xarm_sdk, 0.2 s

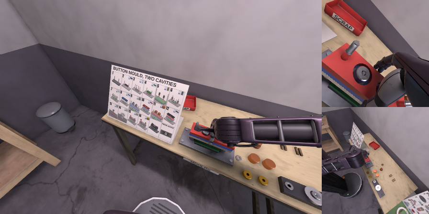R 459 -53 108, 0 -4 -100, 100 0 0, 74, tips 12 -5 105, 19 82 106, 6 82 105, -8 34 55, -18 33 50. Base. Camera 124 32 558, 63 30 -72, 43 -90 0
arm.set_servo_cartesian([459.0, -53.1, 108.2, 179.8, 2.3, 90.1])
arm.set_gripper_position(783)
arm.move_thumb(12.5, -4.5, 104.5)
arm.move_index(19.4, 82.3, 105.6)
arm.move_middle(5.8, 82.5, 105.5)
arm.move_ring(-8.0, 33.6, 55.4)
arm.move_little(-18.1, 32.9, 49.8)
base.move(0.0, 0.0, 0.0)

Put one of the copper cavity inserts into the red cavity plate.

arm.set_servo_cartesian([459.0, -52.3, 119.7, 179.8, 2.3, 90.1])
arm.set_gripper_position(786)
arm.move_thumb(12.5, -4.6, 104.6)
arm.move_index(19.4, 83.1, 105.6)
arm.move_middle(5.8, 82.9, 105.5)
arm.move_ring(-8.0, 33.7, 55.6)
arm.move_little(-18.1, 33.0, 50.0)
base.move(-0.2, -0.1, 0.0)
